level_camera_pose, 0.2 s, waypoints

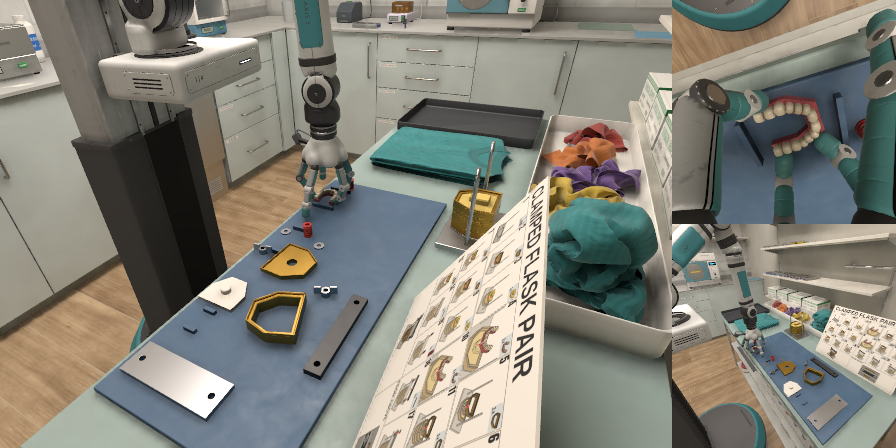R -39 470 860, 0 100 0, 98 0 -18, 56, tips 0 -35 146, 95 -31 143, 22 31 146, -20 28 146, -92 -30 144. Base. Camera 496, -2 54 84, 100 4 0
R490617465500600500598500482056t500500500i500500500m500500500r500500500l500500500 B500500500

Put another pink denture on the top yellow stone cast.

R490612465500600500598500482041t500509496i496501501m497494498r503492497l502501501 B501500500
